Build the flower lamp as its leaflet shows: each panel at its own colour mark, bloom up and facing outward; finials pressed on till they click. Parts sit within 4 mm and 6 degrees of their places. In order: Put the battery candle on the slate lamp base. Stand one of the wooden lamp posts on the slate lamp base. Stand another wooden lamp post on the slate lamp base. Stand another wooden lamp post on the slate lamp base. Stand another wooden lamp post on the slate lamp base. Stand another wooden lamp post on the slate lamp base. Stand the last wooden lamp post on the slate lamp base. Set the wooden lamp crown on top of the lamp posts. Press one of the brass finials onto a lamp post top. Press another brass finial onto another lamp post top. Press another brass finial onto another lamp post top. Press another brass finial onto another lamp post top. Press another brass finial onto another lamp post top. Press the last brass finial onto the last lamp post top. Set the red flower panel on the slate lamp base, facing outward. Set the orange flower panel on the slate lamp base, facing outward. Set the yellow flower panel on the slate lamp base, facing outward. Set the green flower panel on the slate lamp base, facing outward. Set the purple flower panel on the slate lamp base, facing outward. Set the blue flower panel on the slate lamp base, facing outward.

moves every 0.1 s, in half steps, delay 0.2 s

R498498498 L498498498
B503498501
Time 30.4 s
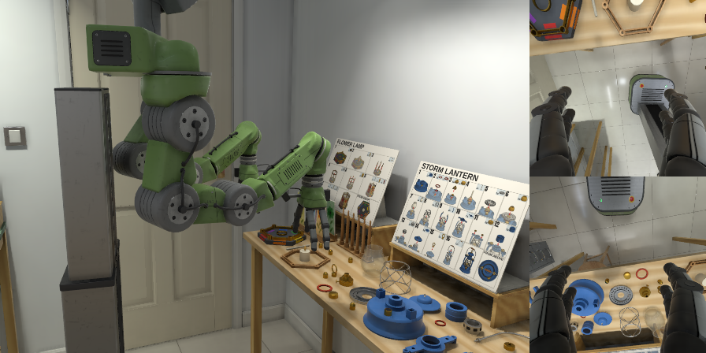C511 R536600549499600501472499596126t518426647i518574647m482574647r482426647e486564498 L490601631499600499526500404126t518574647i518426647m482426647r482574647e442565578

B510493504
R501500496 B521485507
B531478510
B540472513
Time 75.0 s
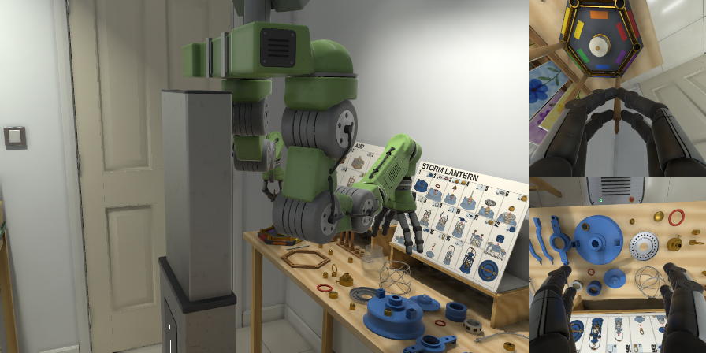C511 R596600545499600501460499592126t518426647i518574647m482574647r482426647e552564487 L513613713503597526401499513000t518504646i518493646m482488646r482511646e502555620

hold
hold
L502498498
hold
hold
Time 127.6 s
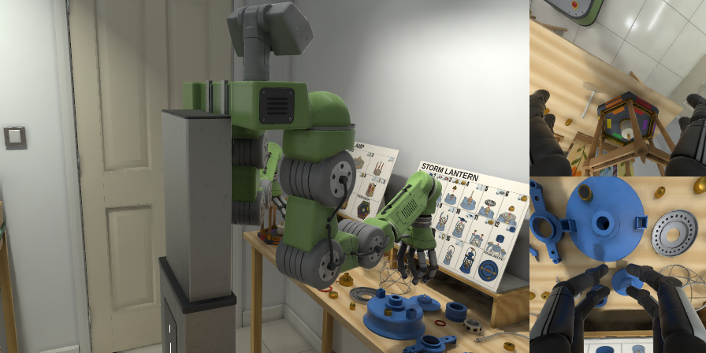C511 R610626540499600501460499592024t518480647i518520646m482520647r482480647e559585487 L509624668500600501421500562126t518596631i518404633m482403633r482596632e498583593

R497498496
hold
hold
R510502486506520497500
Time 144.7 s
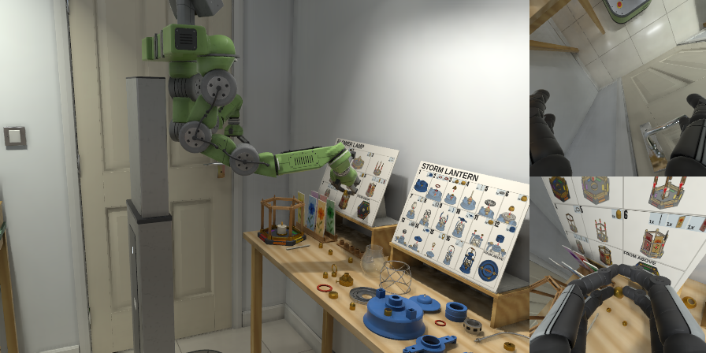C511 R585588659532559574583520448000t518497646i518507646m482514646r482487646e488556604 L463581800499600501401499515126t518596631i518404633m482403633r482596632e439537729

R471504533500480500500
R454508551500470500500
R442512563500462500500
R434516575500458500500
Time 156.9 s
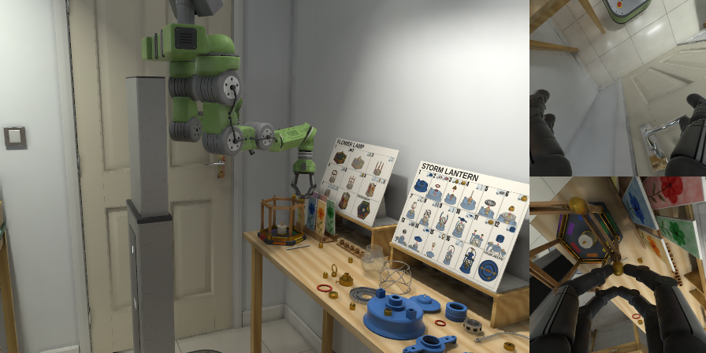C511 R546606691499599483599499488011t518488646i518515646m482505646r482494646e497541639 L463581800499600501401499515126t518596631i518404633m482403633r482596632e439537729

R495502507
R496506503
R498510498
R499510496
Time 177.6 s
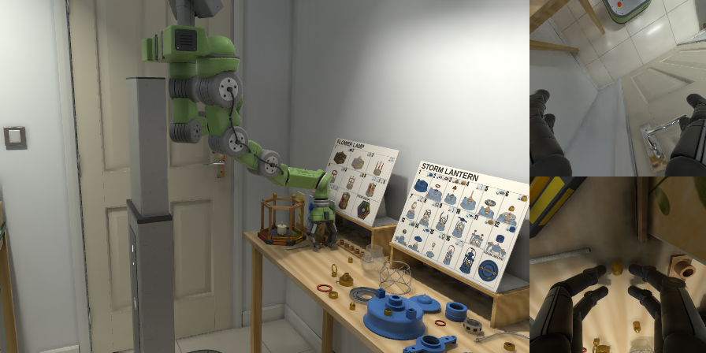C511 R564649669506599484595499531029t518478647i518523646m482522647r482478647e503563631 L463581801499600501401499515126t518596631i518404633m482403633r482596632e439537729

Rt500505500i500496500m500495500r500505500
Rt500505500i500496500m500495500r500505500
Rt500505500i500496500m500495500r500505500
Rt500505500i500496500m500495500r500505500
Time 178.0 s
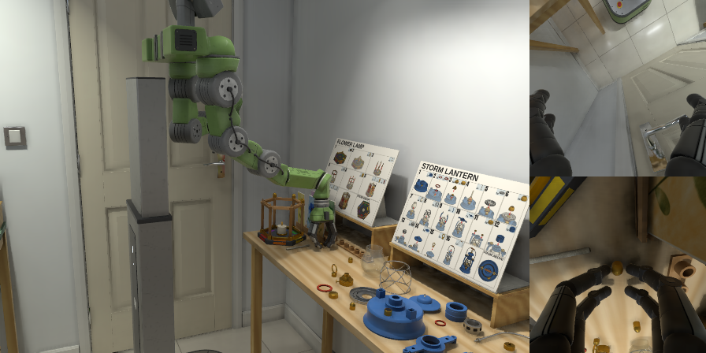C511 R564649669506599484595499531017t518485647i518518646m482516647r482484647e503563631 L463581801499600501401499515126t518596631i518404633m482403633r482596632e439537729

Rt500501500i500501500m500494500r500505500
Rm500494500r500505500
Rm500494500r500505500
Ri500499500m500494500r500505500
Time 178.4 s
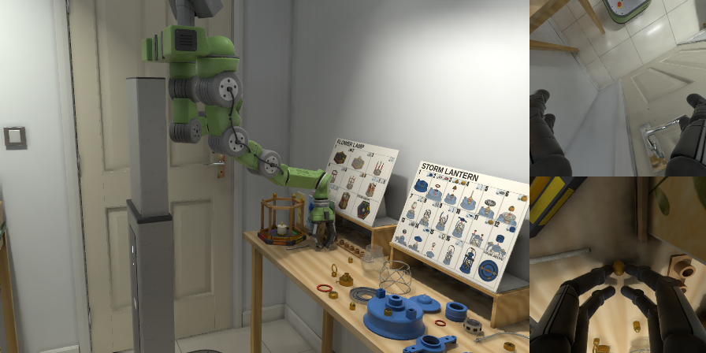C511 R564649669506599484595499531015t518487647i518518647m482510647r482490647e503563631 L463581801499600501401499515126t518596631i518404633m482403633r482596632e439537729

Rt500503499i500497499m500497499r500503499
Rt500508497i500490497m500491495r500509496
Rt500512495i500484494m500486492r500514492
Rt500509496i500487495m500489494r500511494
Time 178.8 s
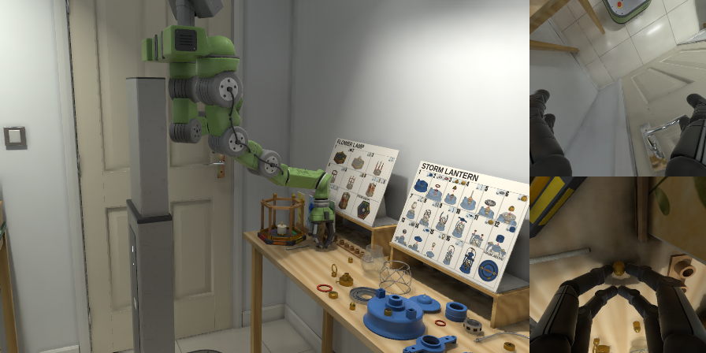C511 R564649669506599484595499531013t518488647i518517646m482506647r482493647e503563631 L463581801499600501401499515126t518596631i518404633m482403633r482596632e439537729

Ri500486495m500488494r500512494
Rt500509496
R499496496
R500482498i500485494m500487494r500513494
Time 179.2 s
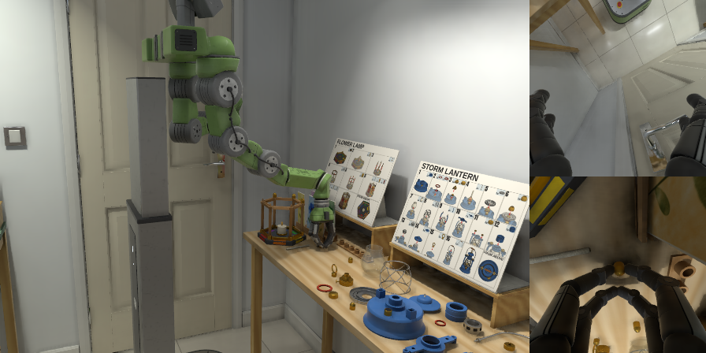C511 R564649669506599484595499531011t518489646i518517646m482505646r482494646e503563631 L463581801499600501401499515126t518596631i518404633m482403633r482596632e439537729

R498462498500498498500
R491442495500494498500
R483428493500490500500
R476412492500486502500t500511495i500483493m500485492r500515492e472494480
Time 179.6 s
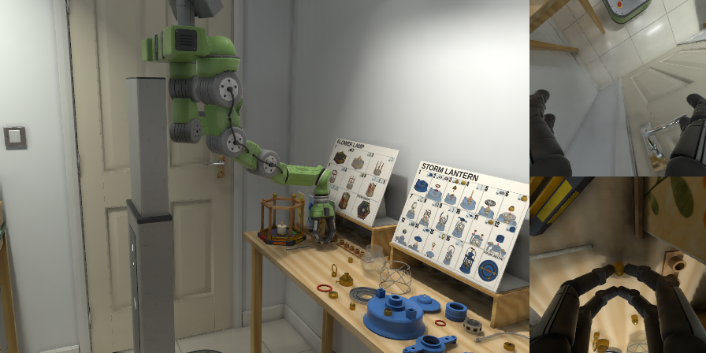C511 R563642669507598484594498533011t518489646i518516646m482505646r482494646e500563629 L463581801499600501401499515126t518596631i518404633m482403633r482596632e439537729

R474402492500484502500t500512495i500482493m500484492r500516492e473492482
R471400497500484500500
R466404504498484500500
R450414519498482502500
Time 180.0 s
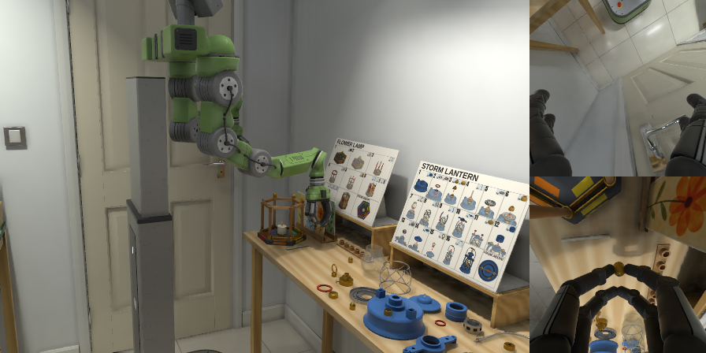C511 R558622668510599486590497544011t518490646i518516646m482505646r482494646e493561624 L463581800499600501401499515126t518596631i518404633m482403633r482596632e439536729

R434424532498480502500
R425444535498482502500
R425462533498486502500
R437478521498488502500
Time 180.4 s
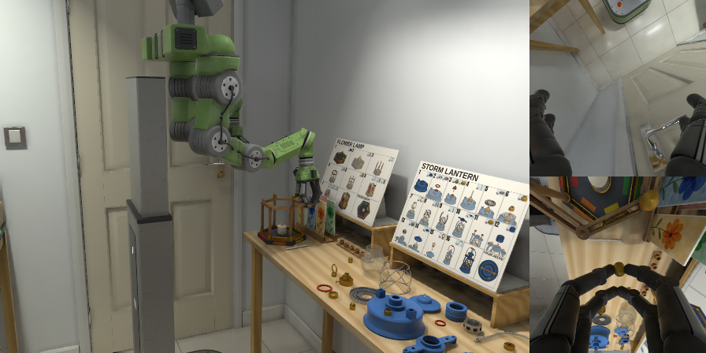C511 R545606674512598487583497555010t518490646i518516646m482505646r482494646e487556623 L463581801499600501401499515126t518596631i518404633m482403633r482596632e439536729

R454492506500490502500
R471510497500494502500
R484520493t500509496i500484494m500486493r500514493
R493516495t500505498i500490496m500492496r500508496
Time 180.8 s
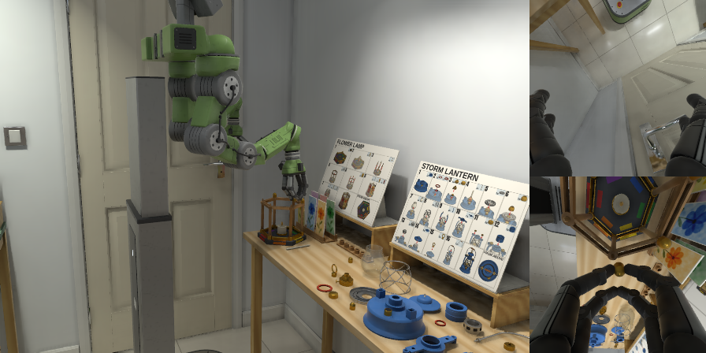C511 R535605677512599488579498561010t518490646i518516646m482505646r482494646e482556622 L463581801499600501401499515126t518596631i518404633m482403633r482596632e439536729

R495506497500500502500t500504498i500492497m500494497r500507497
hold
Rt500505498
Rm500493497
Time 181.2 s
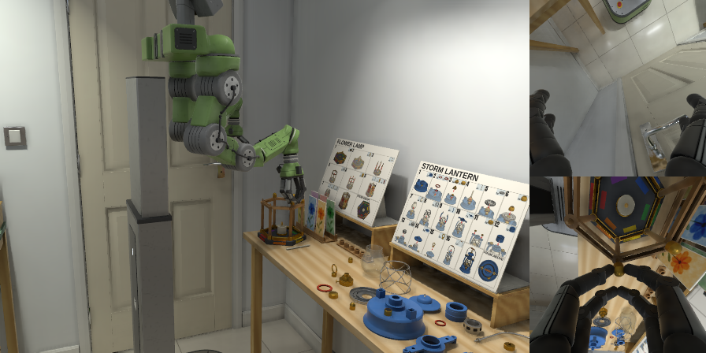C511 R534607676511599488579499561012t518489646i518516646m482505646r482494646e482557621 L463581801499600501401499515126t518596631i518404633m482403633r482596632e439536729

R498498498
R496498501
R496502501
R498508498
R500510498
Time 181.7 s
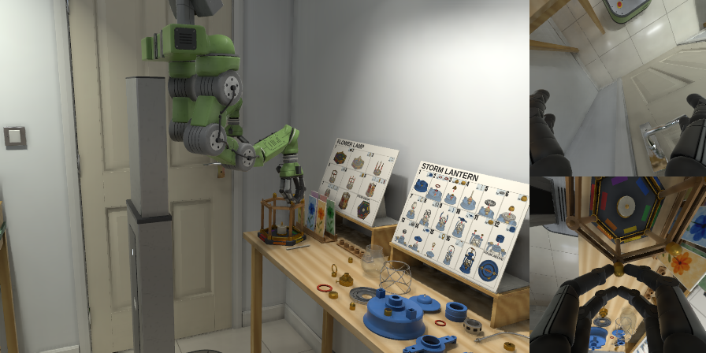C511 R533607677511599488579499561012t518489646i518516646m482505646r482494646e482557621 L463581800499600501401499515126t518596631i518404633m482403633r482596632e439536729

R499508496
R499508496
R499510496
R499510496
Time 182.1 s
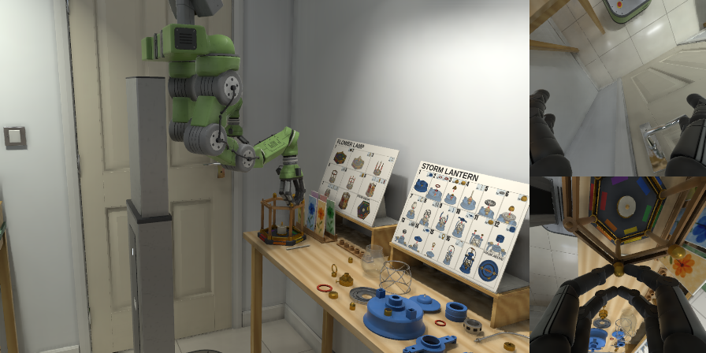C511 R533609677511599487579499561012t518489646i518516646m482505646r482494646e481557621 L463581801499600501401499515126t518596631i518404633m482403633r482596632e439536729

R497508496
R497506496
Rt500507498i500490497m500491496r500509496
Rt500508497i500489496m500489495r500511495
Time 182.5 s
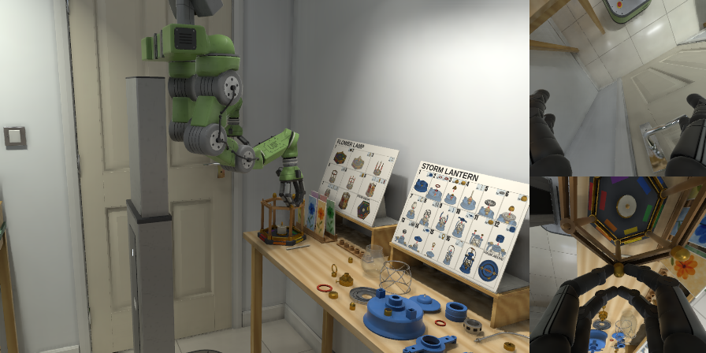C511 R533610676511599488579499561011t518489646i518516646m482505646r482494646e481558621 L463581800499600501401499515126t518596631i518404633m482403633r482596632e439536729

Rt500509496i500487495m500487494r500512494
Rt500511495i500484494m500485492r500515493
Rt500512495i500483493m500484491r500517492
R497500496t500511495
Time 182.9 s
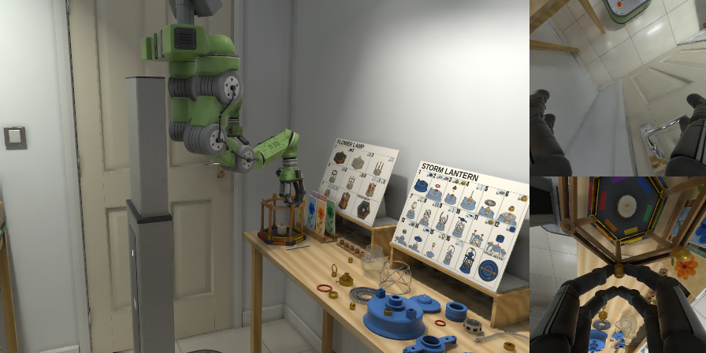C511 R533611676511599488579499561010t518490646i518516645m482505646r482494646e481558621 L463581801499600501401499515126t518596631i518404633m482403633r482596632e439536729

Rm500484492
Rt500509497i500485495m500486494r500514494
Rt500505498i500491497m500492496r500508496
Rt500504498i500493498m500493497r500506497
Rt500504498i500494498m500494497
Rt500502499i500498499m500498499r500502499
Rt500501500i500501500m500501500r500501500
Rt500499500i500501500m500501500r500499500
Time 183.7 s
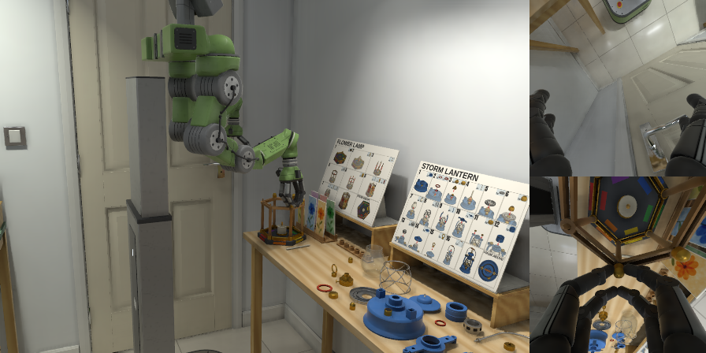C511 R533611676511599488579499561011t518489646i518516646m482505646r482493646e481558621 L463581800499600501401499515126t518596631i518404633m482403633r482596632e439536729

Rt500498500i500501500m500501500r500498500
Rt500497500i500502500m500502500r500498500
Rt500493500i500506500m500507500r500493500
Rt500490500i500510500m500515500r500486500
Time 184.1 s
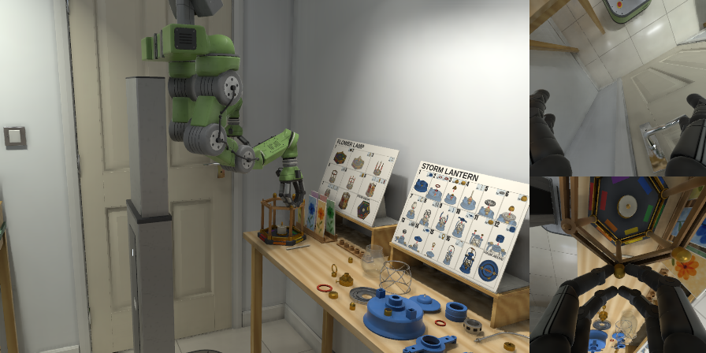C511 R533611676511599488579499561014t518487646i518518646m482507646r482492646e481558621 L463581801499600501401499515126t518596631i518404633m482403633r482596632e439536729

R500498498
hold
R500496498
R499478496
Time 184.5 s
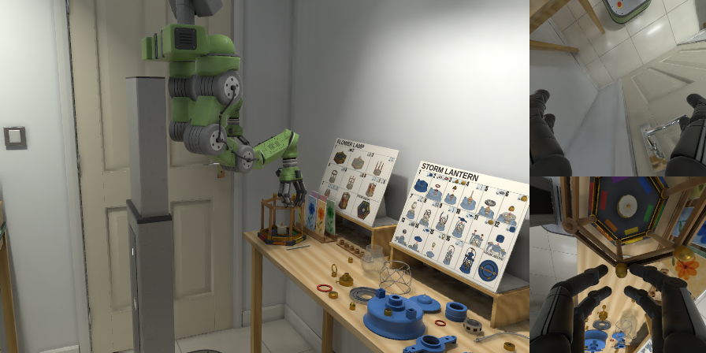C511 R533611676511599488579499561033t518478646i518527646m482520646r482479646e481558621 L463581801499600501401499515126t518596631i518404633m482403633r482596632e439536729

R505460493500502500500i500499500
R521458482500512500500i500497500
R541468468500526500500i500496500
R559474453500544500500
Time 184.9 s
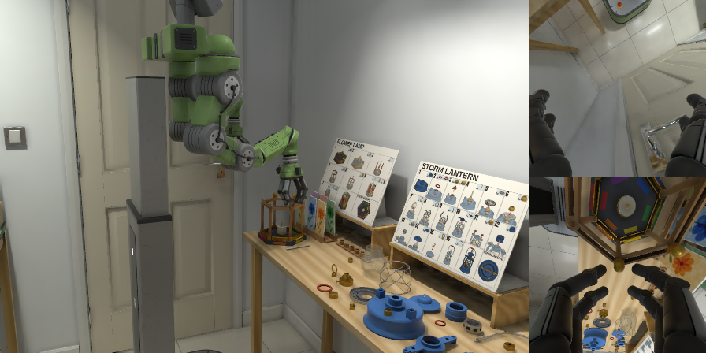C511 R534605676511599488580499560034t518477646i518527646m482522646r482477646e482555621 L463581801499600501401499515126t518596631i518404633m482403633r482596632e439536729

R566480438500556500500e535484502
R561492418500560498500
R546508401500560498500
R529520389500556500500
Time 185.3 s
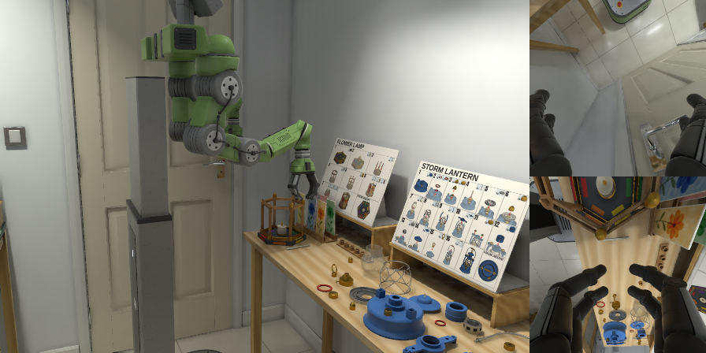C511 R547601665506599485595499530031t518477646i518524646m482522646r482477646e488552620 L463581801499600501401499515126t518596631i518404633m482403633r482596632e439536729

R517528385498554500500
R513532388498552498500
R513536388498554498500
R513536390500554500500e497518472 Le502498502
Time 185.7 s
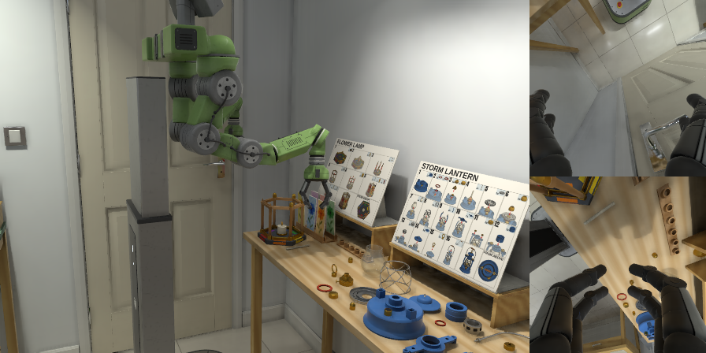C511 R554605642499599484599499489031t518477646i518524646m482522646r482477646e487553612 L463581800499600501401499515126t518596631i518404633m482403633r482596632e439536729

R515534390500556500500e502516475
R513534388498556498500e506514477 Le500498500
R513534388498556498500
R511534388498554500500
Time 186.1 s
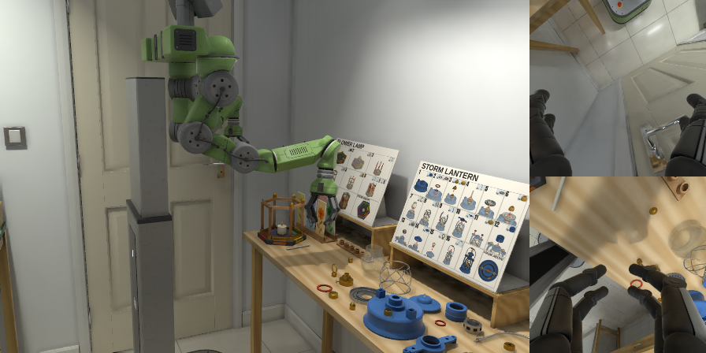C511 R558613618492599486587499450031t518477646i518524646m482522646r482477646e487556606 L463581800499600501401499515126t518596631i518404633m482403633r482596632e439536729

R513534390498554500500
R513534390498554498500
R513532388498554498500
R513530388498552498500
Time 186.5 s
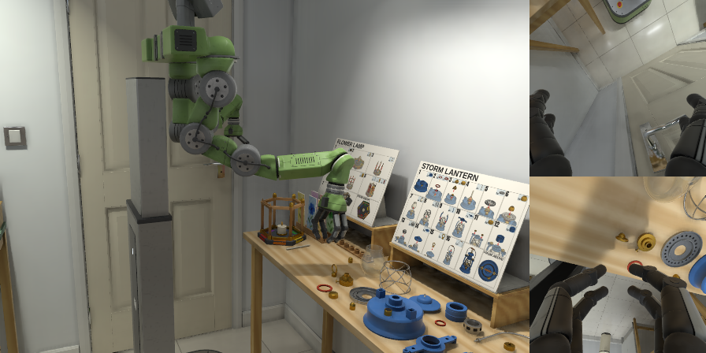C511 R561621594486598490559500419031t518477646i518524646m482522646r482477646e492557601 L463581800499600501401499515126t518596631i518404633m482403633r482596632e439536729

R515530388500550498500
R517534387498552498500
R517538389498554498500
R519538399498554498500
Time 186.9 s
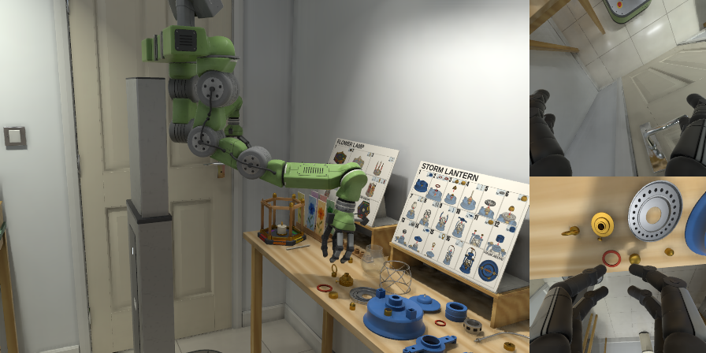C511 R564628569483598496524500403031t518477646i518524646m482522646r482477646e501557592 L463581800499600501401499515126t518596631i518404633m482403633r482596632e439536729

R521534411498550498500
R517532436497536496500
R510530464497520496500
R503518485498508498500
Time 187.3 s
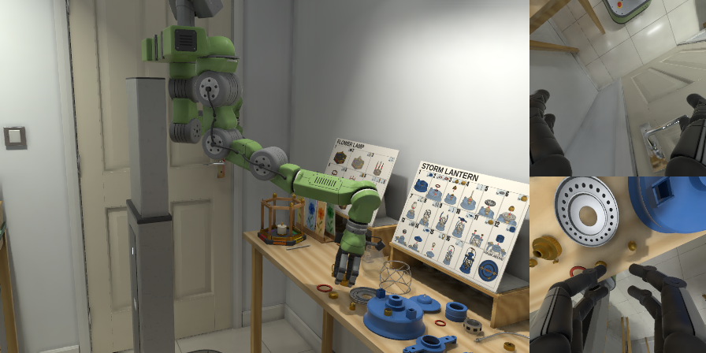C511 R567636548482598502486499401031t518477646i518524646m482522646r482477646e511555580 L463581800499600501401499515126t518596631i518404633m482403633r482596632e439536729

R502504498
hold
hold
hold
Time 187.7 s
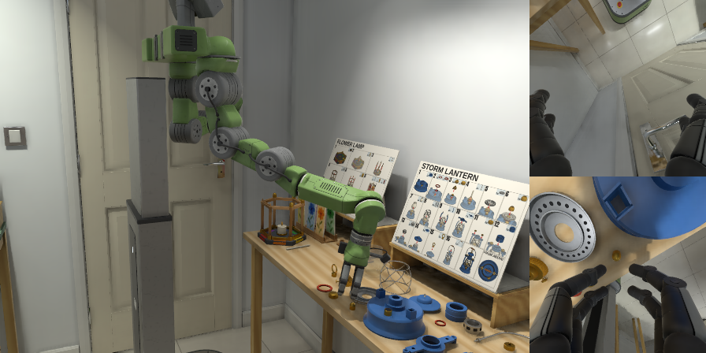C511 R568639545483598503480499402031t518477646i518524646m482522646r482477646e512555579 L463581800499600501401499515126t518596631i518404633m482403633r482596632e439536729

hold
hold
R500500502
hold
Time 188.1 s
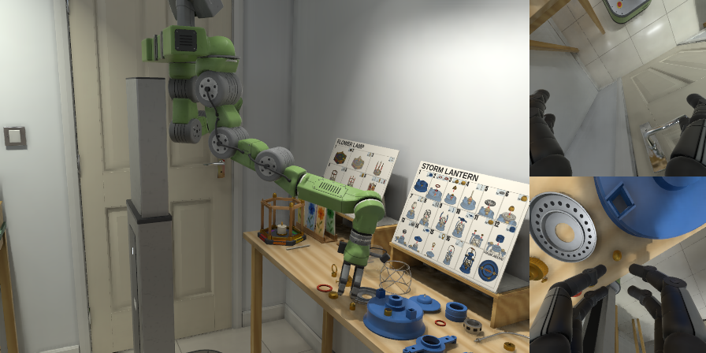C511 R568639545483599502480499402031t518477646i518524646m482522646r482477646e512555579 L463581800499600501401499515126t518596631i518404633m482403633r482596632e439536729

hold
hold
R497514496e507492495
R497530494
R497536496
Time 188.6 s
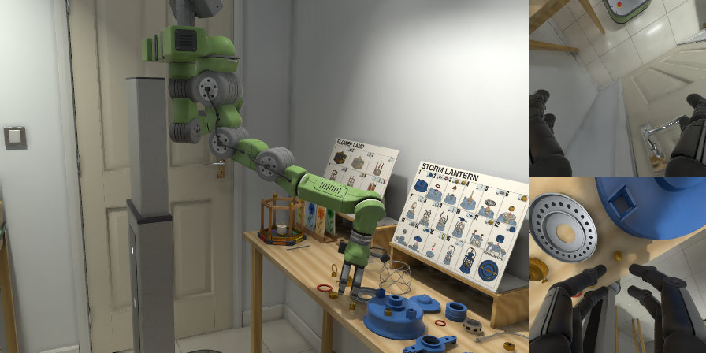C511 R569640546483599502480499402031t518477646i518524646m482522646r482477646e513554578 L463581800499600501401499515126t518596631i518404633m482403633r482596632e439536729

R498534500
R498528500
R498522500
R498510498
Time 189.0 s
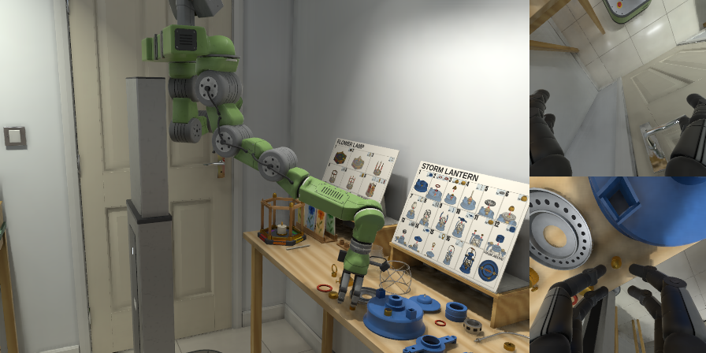C511 R568647545482598502480499402031t518477646i518524646m482522646r482477646e515555577 L463581800499600501401499515126t518596631i518404633m482403633r482596632e439536729

hold
hold
hold
R500500500
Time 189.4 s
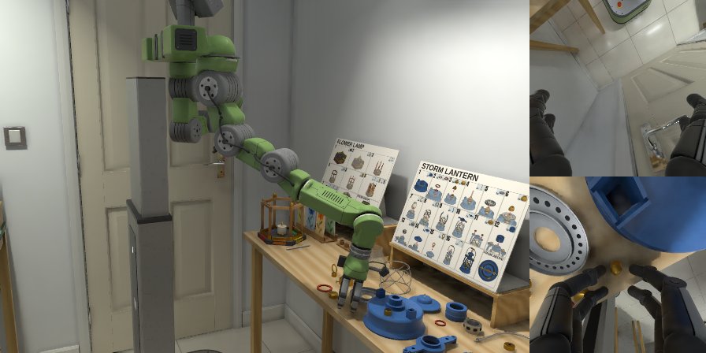C511 R568650545483598502480499402031t518477646i518524646m482522646r482477646e516556577 L463581800499600501401499515126t518596631i518404633m482403633r482596632e439536728

R500500502
hold
hold
hold
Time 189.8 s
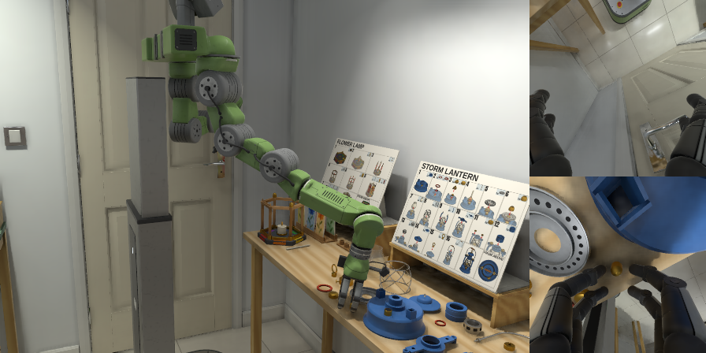C511 R569650545483599502480499402031t518477646i518524646m482522646r482477646e516556577 L463581800499600501401499515126t518596631i518404633m482403633r482596632e439536729

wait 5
Rt500504500i500497500m500496500r500504500
Ri500497500
R496498501t500504500i500497500m500496500r500504500
Rt500504500i500497500m500496500r500504500
Rt500504500i500497500m500496500r500504500
